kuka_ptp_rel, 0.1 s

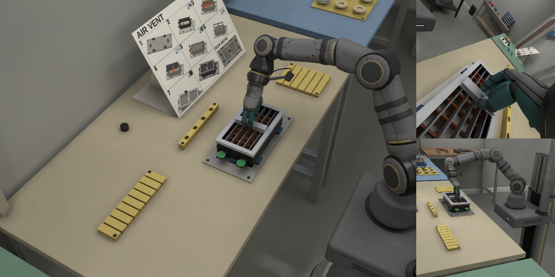R joints 41 39 37 75 17 80 -104, 505 -24 937, 0 4 -100, -1 100 4, 16, tips 13 25 104, 20 53 105, 5 53 106. Torso joints 473. Base. Camera 76 924 1922, 36 -60 -71, -86 -50 -2

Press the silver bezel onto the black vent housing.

GRIP(20.6)
SET_thumb({thumb_x -0.1, thumb_y -1.6, thumb_z 0.2})
SET_index({index_x 0.2, index_y 1.5, index_z 0.1})
SET_middle({middle_x 0.0, middle_y 1.7, middle_z 0.5})
